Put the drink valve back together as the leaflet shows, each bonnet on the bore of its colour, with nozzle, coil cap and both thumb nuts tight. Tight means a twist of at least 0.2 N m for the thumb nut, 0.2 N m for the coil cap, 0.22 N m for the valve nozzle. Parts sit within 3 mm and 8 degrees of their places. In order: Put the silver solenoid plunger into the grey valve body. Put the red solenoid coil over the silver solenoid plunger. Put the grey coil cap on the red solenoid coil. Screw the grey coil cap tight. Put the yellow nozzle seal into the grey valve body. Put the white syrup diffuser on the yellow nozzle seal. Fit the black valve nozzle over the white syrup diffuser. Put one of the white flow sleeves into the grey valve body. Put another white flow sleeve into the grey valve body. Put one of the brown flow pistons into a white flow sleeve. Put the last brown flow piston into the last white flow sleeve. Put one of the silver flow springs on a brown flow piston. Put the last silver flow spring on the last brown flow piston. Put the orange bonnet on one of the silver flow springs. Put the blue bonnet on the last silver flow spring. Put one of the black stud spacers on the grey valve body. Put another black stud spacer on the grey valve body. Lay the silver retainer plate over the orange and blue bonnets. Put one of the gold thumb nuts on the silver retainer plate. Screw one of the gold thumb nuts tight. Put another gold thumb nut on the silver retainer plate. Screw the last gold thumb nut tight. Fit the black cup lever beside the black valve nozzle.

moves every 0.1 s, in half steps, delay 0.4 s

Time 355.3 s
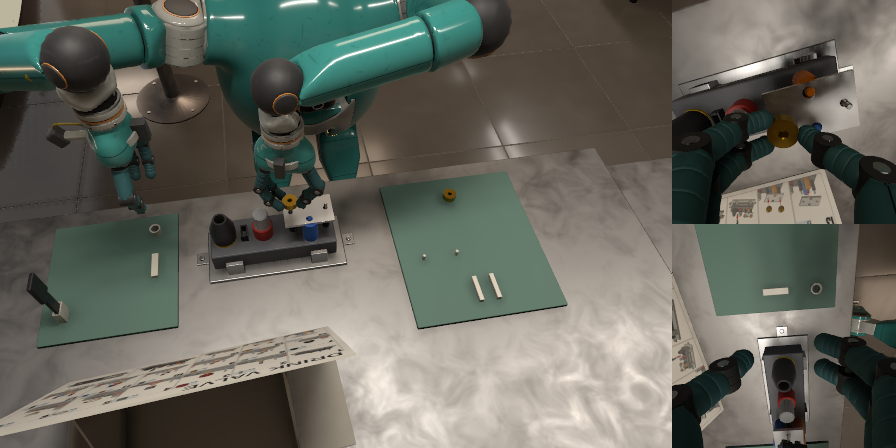C555 R426654373501600500486500599048t500467646i512532646m488532647e370627411 L481671380500600500599500485018t500519645i512483646m488485646e549609411

L500504500
hold
L500502500
L500504500
L500504500
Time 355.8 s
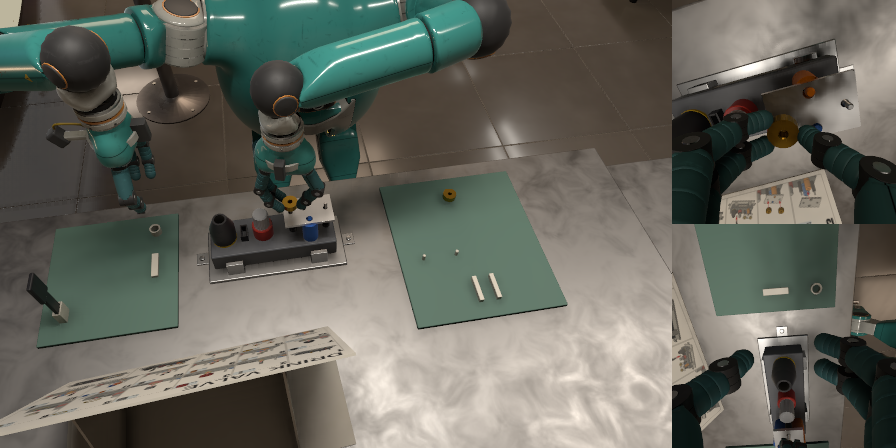C555 R426654373501600501486500599048t500467646i512532646m488532647e370627411 L481671380500600500599500485018t500519645i512483646m488485646e549610411

L500504500
hold
L500504500
hold
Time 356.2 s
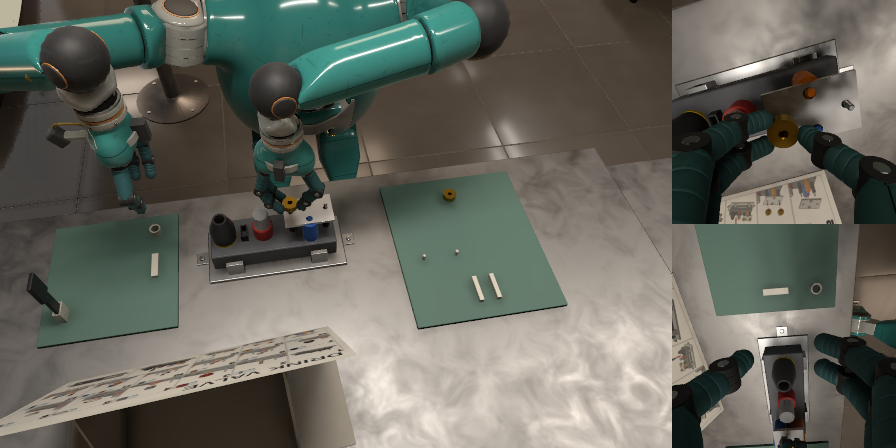C555 R426654373501600500486500599048t500467646i512532646m488532647e370627411 L481672380500600500599500485018t500519645i512483646m488485646e549610411

L500504500
hold
L502504501
hold
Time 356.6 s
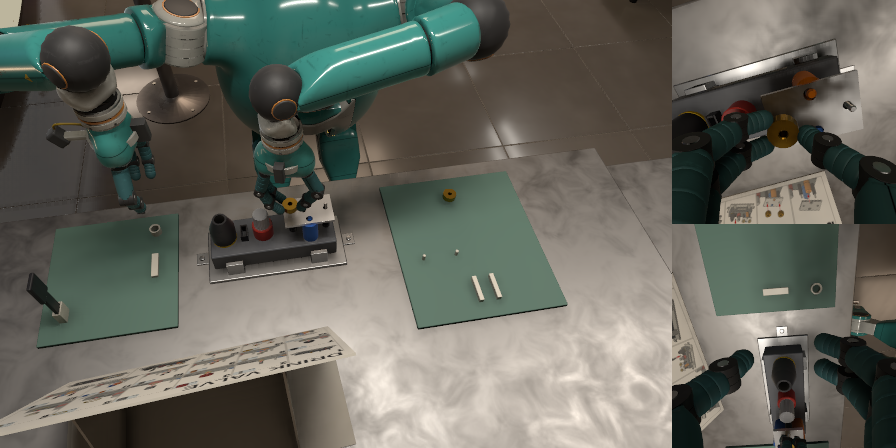C555 R426654373501600500486500599048t500467646i512532646m488532647e370627411 L481673380500600500599500485018t500519645i512483646m488485646e549610410

L500502500
L501504498
L501506498
L500500500
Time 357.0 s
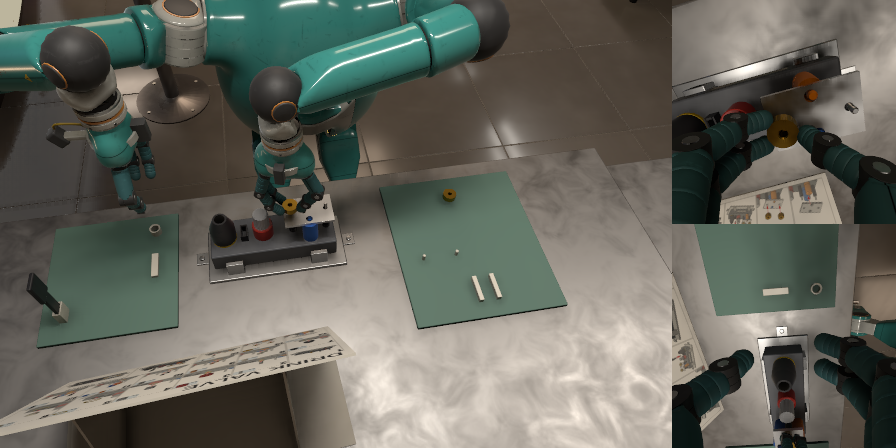C555 R426654373501600500486500599048t500467646i512532646m488532647e370627411 L481673380500600500599500485018t500519645i512483646m488485646e549611410

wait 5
L501500498500506500500t500492497i500505499
L501500498500512500500t500491497i500506499m500506498
L500500500500524500500
L500500500500536500500
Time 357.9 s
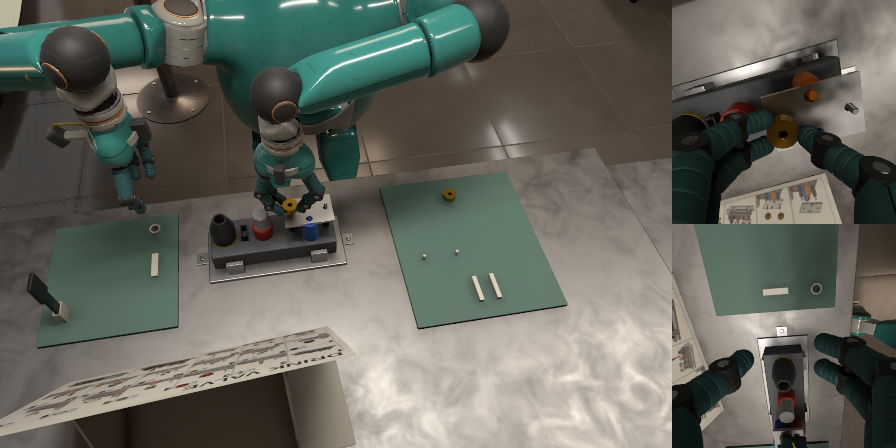C555 R426654373501600501486500599048t500467646i512532646m488532647e370627411 L481674380500600500599500485018t500519645i512483646m488485646e549611410

L500502500500546500500
L500502500500552500500
L500502500500554500500
L500502500500554500500
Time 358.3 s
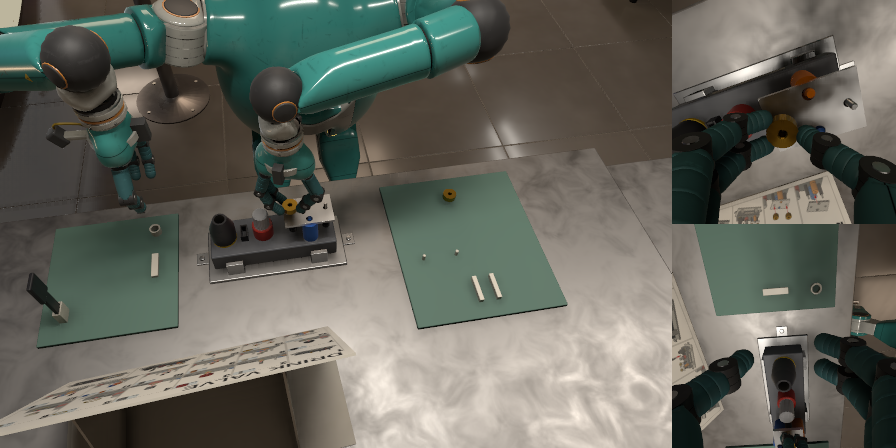C555 R426654373501600500486500599048t500467646i512532646m488532647e370627411 L481673380500600500596500471017t500518645i512483647m488485646e549612410

L500502500500554500500
L500502500500554500500
L500502500500554500500
L500502500500554500500
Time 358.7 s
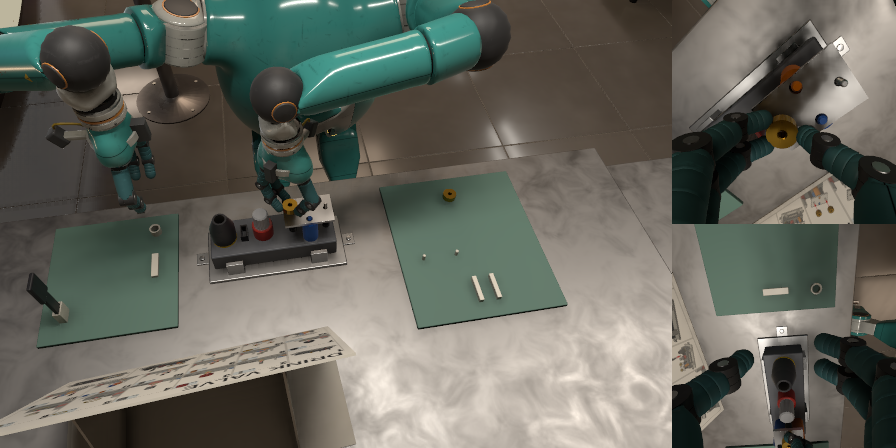C555 R426654373501600500486500599048t500467646i512532646m488532647e370627411 L481674380500600500581500441017t500518645i512483647m488485646e550614409

L500502500500554500500
L500502500500554500500
L500502500500554500500
L500502500498554499500
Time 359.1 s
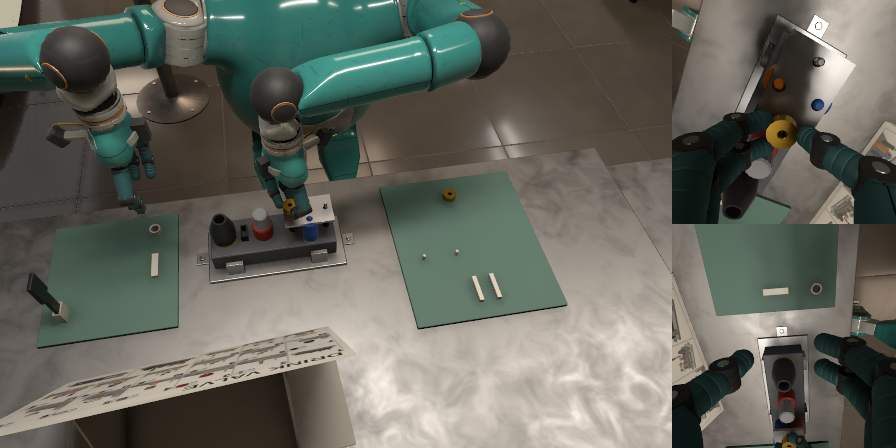C555 R426654373501600500486500599048t500467646i512532646m488532647e370627411 L481674380500600500547500412017t500518645i512483647m488485646e550617407

L500502500498554499500
L502502501500554500500
L502502501500554500500
L502502501500554500500
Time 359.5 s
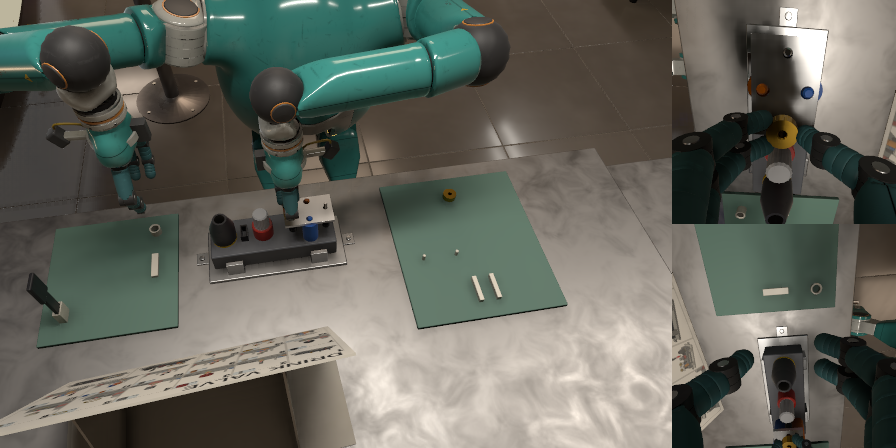C555 R426654373501600500486500599048t500467646i512532646m488532647e370627411 L481674380500600500508500400017t500518645i512483647m488485646e551619406

L502502501500554500500
L500500500500554500500
L500500500500554500500
L502502501500554500500e500500500
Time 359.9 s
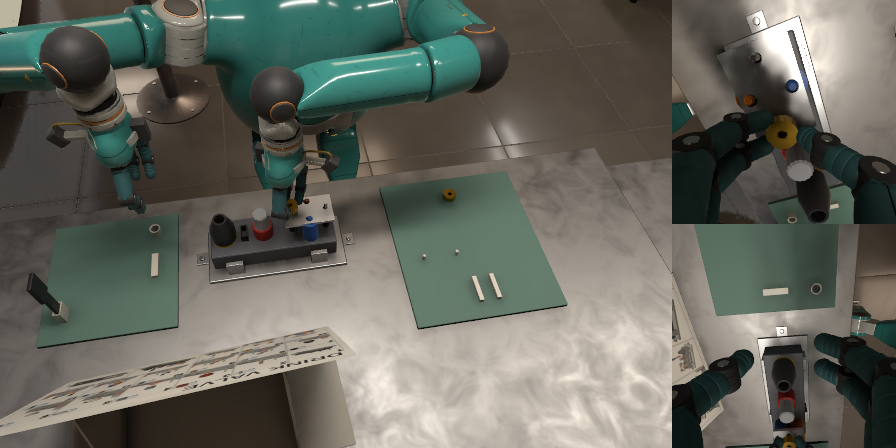C555 R426654373501600500486500599048t500467646i512532646m488532647e370627411 L481674380500600500472500404017t500518645i512483647m488485646e551621406

L502502501500554500500e500500500
L502500501500554500500e501506498
L502502501500554500500
L502502501500554500500
